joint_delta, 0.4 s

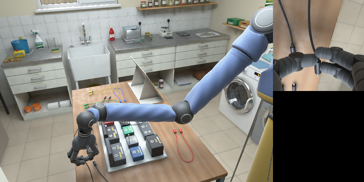R joints 36 17 25 66 -50 -94 33, 909 -619 74, 17 -12 -98, 96 -21 19, 0, tips 0 -14 159, 15 3 160, -15 14 161. Torso joints 942. Base. Camera 1113 112 871, -53 -69 -50, -78 62 -3

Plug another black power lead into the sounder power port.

R400537393719690521751500t500513491i500490493m500487493 B500500500
